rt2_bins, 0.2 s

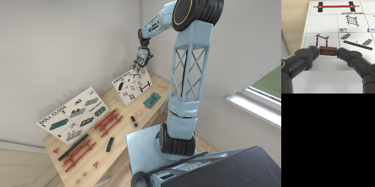R 760 -58 296, 2 0 -100, -44 90 0, 29, tips 0 -28 176, 30 98 175, 0 25 178, -30 98 175. Base. Camera 10 183 906, 56 -16 -81, -27 -96 0

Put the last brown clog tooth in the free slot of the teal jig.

0 96 130 106 126 127 134 232 128 128 128 128 128 128 128 128 128 128 128 128 128 128 128
